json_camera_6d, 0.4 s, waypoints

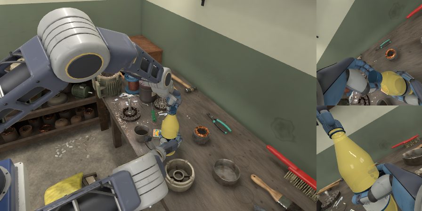R 50 131 922, -4 -47 88, 100 -1 4, 68, tips 15 -1 105, 17 79 105, 3 79 105, -11 80 102. L 57 13 829, -6 79 61, -57 47 -67, 26, tips 14 -18 104, 20 -57 105, 5 -56 104, -8 -34 52. Camera 768, 6 -79 -61
{"right": {"position": [0.050, 0.131, 0.922], "rotation": [0.005, -0.884, -0.467, 0.999, -0.014, 0.037], "gripper": 0.068, "thumb": [0.015, -0.001, 0.105], "index": [0.017, 0.079, 0.105], "middle": [0.003, 0.079, 0.105], "ring": [-0.011, 0.080, 0.102]}, "left": {"position": [0.057, 0.013, 0.829], "rotation": [0.820, 0.388, -0.420, -0.568, 0.474, -0.672], "gripper": 0.026, "thumb": [0.014, -0.018, 0.104], "index": [0.020, -0.057, 0.105], "middle": [0.005, -0.056, 0.104], "ring": [-0.008, -0.034, 0.052]}}

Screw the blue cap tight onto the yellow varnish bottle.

{"right": {"position": [0.050, 0.131, 0.922], "rotation": [0.003, -0.885, -0.466, 0.999, -0.016, 0.037], "gripper": 0.053, "thumb": [0.013, 0.037, 0.101], "index": [0.017, 0.059, 0.105], "middle": [0.004, 0.065, 0.104], "ring": [-0.011, 0.074, 0.103]}, "left": {"position": [0.057, 0.013, 0.829], "rotation": [0.419, 0.575, -0.703, -0.906, 0.218, -0.363], "gripper": 0.010, "thumb": [0.016, -0.050, 0.092], "index": [0.018, -0.039, 0.099], "middle": [0.004, -0.042, 0.098], "ring": [-0.008, -0.034, 0.049]}}
